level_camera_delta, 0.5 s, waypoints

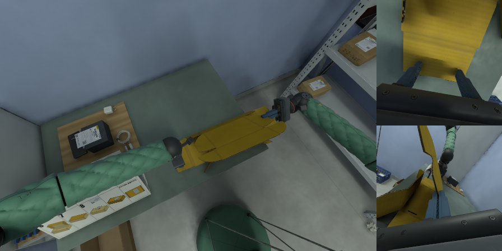R 328 726 347, -92 0 -39, -27 -73 63, 2. L -74 831 186, 5 100 6, 38 3 -92, 75. Base. Camera 1655, -3 92 39, 100 3 0

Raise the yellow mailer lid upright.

R500500499500500500499 L512469520525505480482 B500500500
